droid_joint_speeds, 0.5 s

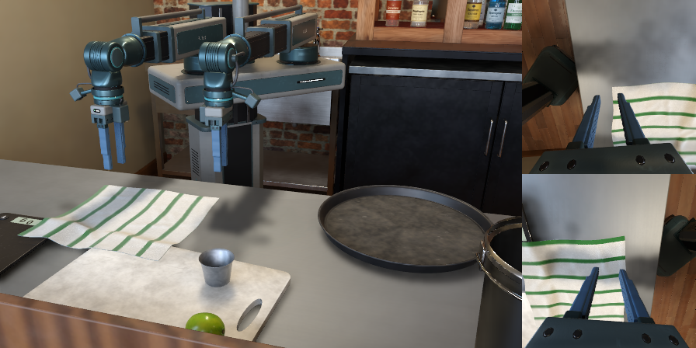R joints 51 33 33 0 -88 -88, 352 -537 1005, 2 -2 -100, -61 79 -3, 37. L joints -49 110 146 0 -88 -84, 488 -330 1005, 2 -2 -100, 73 -68 3, 31. Torso joints 754. Camera 1455 -768 1407, -81 45 -38, 49 87 0

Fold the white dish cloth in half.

[0.19, -0.026, -0.026, 0.02, 0.01, -0.41, 0.60, -0.03, 0.009, 0.009, 0.02, 0.00, -0.03, 0.61, 0.001]
